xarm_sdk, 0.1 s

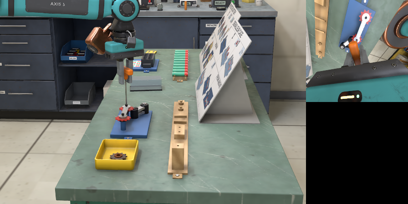R 607 213 144, -1 -1 -100, -83 -56 1, 16. Camera 786 -1182 556, -6 94 -33, 100 6 -1
arm.set_servo_cartesian([606.8, 213.5, 144.3, 179.5, -0.1, -55.7])
arm.set_gripper_position(125)

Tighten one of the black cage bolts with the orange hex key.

arm.set_servo_cartesian([607.6, 213.0, 143.1, 180.0, -0.1, -88.7])
arm.set_gripper_position(1)
